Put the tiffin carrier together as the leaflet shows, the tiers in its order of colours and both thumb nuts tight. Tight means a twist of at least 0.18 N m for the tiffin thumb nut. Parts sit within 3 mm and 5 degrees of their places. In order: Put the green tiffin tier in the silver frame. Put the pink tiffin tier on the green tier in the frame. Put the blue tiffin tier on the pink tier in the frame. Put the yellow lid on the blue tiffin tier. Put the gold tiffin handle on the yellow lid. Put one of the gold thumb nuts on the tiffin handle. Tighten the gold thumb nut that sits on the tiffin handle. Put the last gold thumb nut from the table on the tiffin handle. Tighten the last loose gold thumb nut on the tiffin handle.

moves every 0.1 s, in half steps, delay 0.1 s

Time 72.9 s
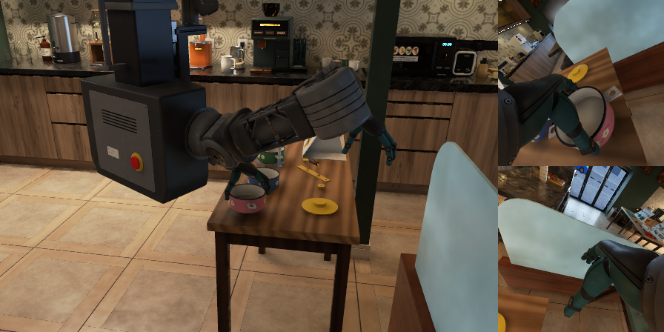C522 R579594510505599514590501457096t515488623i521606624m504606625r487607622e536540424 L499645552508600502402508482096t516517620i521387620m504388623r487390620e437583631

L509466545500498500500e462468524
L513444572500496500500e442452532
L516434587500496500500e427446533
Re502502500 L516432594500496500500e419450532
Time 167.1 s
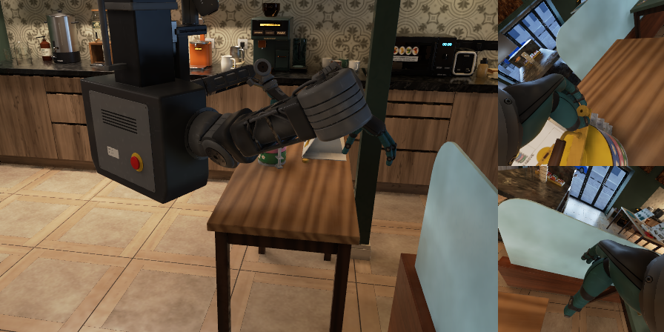C522 R579594510505599514590501457096t515488623i521606624m504606625r487607622e536540424 L532613651500600500426500567020t516472624i524436625m506436626r490458556e438581631

hold
hold
Lt497490497r500499500
Lt498492498i499506499m500506498
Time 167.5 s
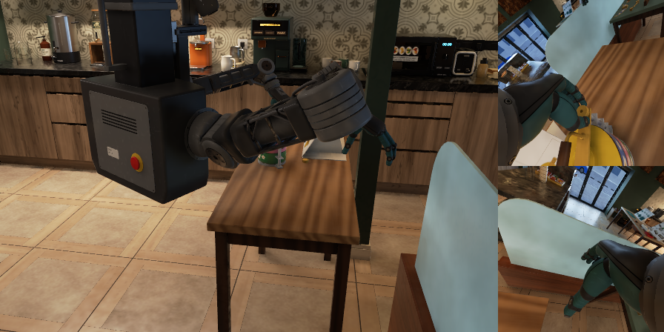C522 R579594510505599514590501457096t515488623i521606624m504606625r487607622e536540424 L532613651500600500427500568021t515472624i524436625m506436626r490457556e440579630

L500494502500494500500t499497499i500502499m500503499
L500490502500486500500t501501500i500499500m500499500r500501500
L499490504500460500500t501503500i500497500m500497500
L499490504500428500500t501505500i500495500m500496500
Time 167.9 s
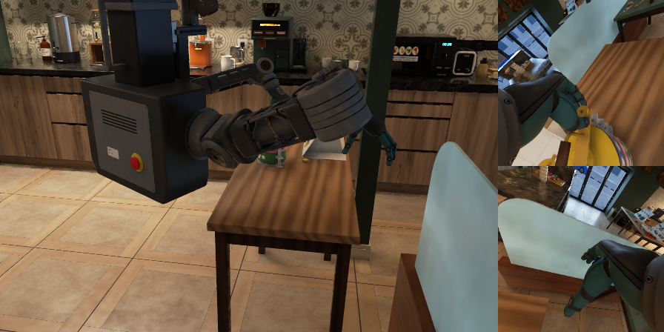C522 R579594510505599514590501457096t515488623i521606624m504606625r487607622e536540424 L532612652500600500416500554025t516474624i524433626m506434626r490458556e436580632

L496498501500408500500t500505500i500494500m500494500r500501504e413508542
L497500497500406500500t499503500i499495499r500501505
L498502498500406500500i499498500m500498499r500501505
L502502498498406498500r500501506
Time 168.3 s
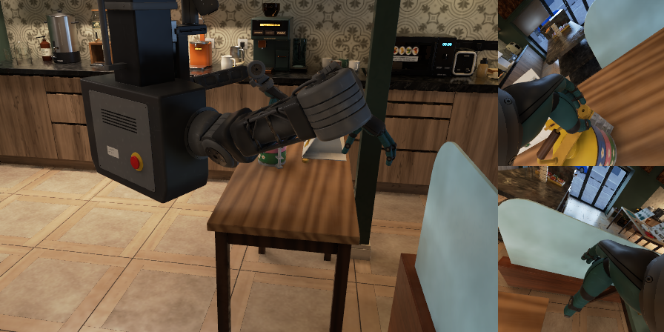C522 R579594510505599514590501457096t515488623i521606624m504606625r487607622e536540424 L532612651499600501400499491034t515478624i523428625m506429625r490459561e421580639

L502500498500404498500i500501500r500501505
L502500498500400500500
L502498498500394500500r500500502
L502500500500388498500
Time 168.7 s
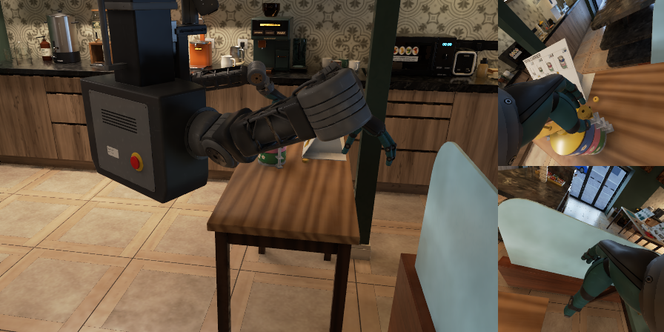C522 R579594510505599514590501457096t515488623i521606624m504606625r487607622e536540424 L532612651500600500430500428034t515478624i523429625m506429625r490460566e423577638

L504500501500386500500
L504498499502404500500
L502500498502446500500
hold
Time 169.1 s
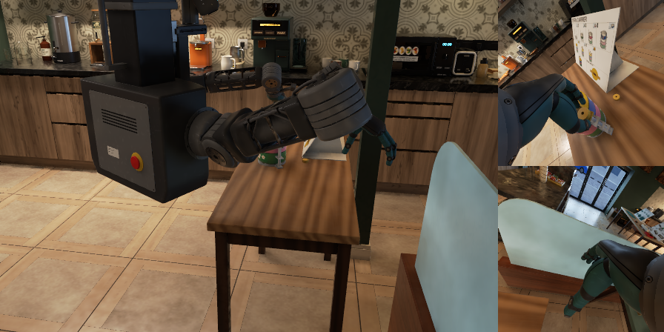C522 R579594510506599514590501457096t515488623i521606624m504606625r487607622e536540424 L533612651501600501476501403034t515478624i523429625m506429625r490460566e435575633

L498502502500496502500
hold
hold
L498504500500502500500t500496500i500504500m500504500
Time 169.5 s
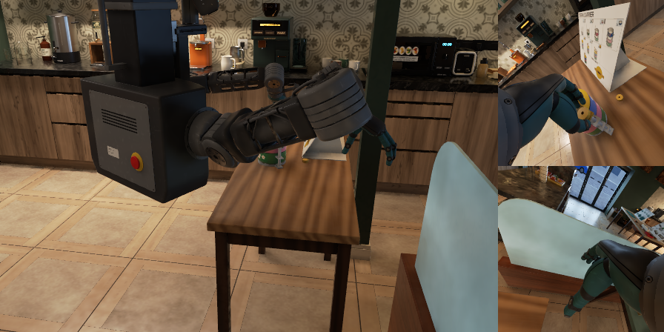C522 R579594510505599514590501457096t515488623i521606624m504606625r487607622e536540424 L533612651500600501478501403033t515478624i523429625m506429625r490460566e436575632

L496506499500504500500t500488500i500511500m500511500
L498506500500506500500t500498500i500501500m500501500
L500504500500506500500t500495499i500501499m500501499r500500499
L500504500500508500500t501492497i499501498m500501498r500500497
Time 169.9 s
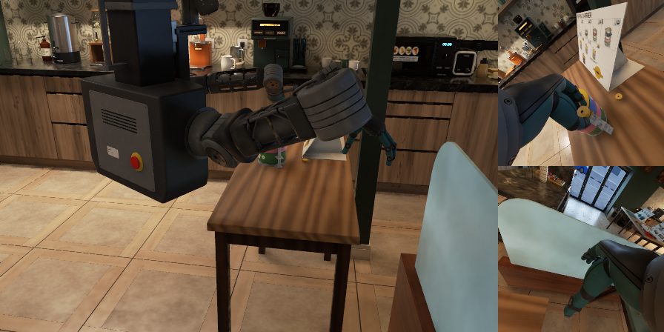C522 R579594510505599514590501457096t515488623i521606624m504606625r487607622e536540424 L533613651500600501474501403025t515474624i524434625m506433625r490460566e435576633

L498502500500516500500t501489497i499504499
L498500500498550500500m500504499r500500497
L498500502498588502500r500500497e434506531
L498500502500608500500i500504499
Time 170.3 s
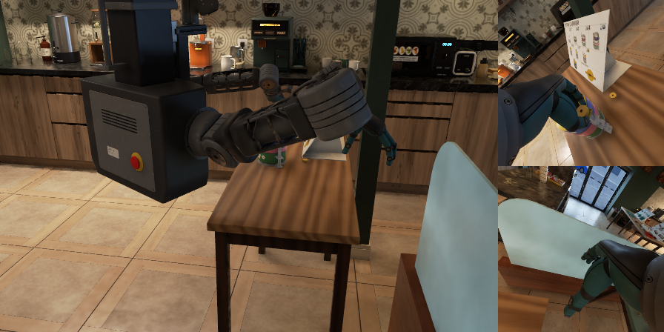C522 R579594510505599514590501457096t515488623i521606624m504606625r487607622e536540424 L532613651499600500437500423021t516471624i523434625m506435624r490460561e428577636

L498500500500610500500t499492498r500500497
L498500500498604500500m500504499r500499497e458508513
L498500502498598500500
L500500502498596498500
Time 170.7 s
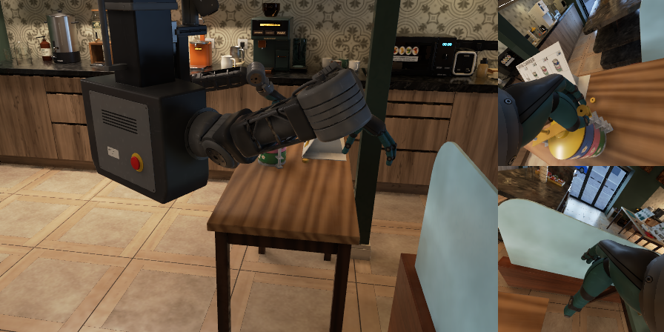C522 R579594510505599514590501457096t515488623i521606624m504606625r487607622e536541424 L532613651499600501403500474021t516470623i524434625m506434625r490459558e420579639

L500500502498596500500i499505499r500499498
L500498500498596500500
L502500500498592500500
L502500500500588500500r500499499
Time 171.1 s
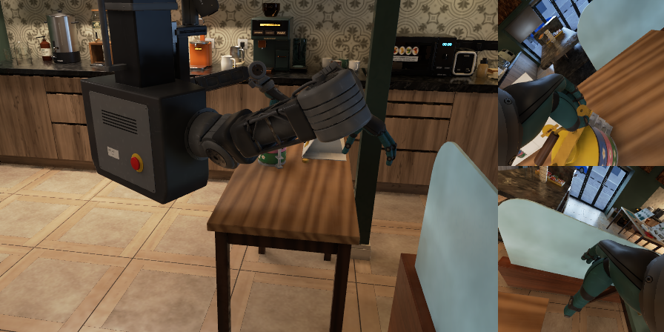C522 R579594510505599514590501457096t515488623i521606624m504606625r487607622e536541424 L532613651500600499411500546021t516470623i523434625m506434625r490458557e428582636

L502500498500574500500
L502500498500544500500
hold
hold
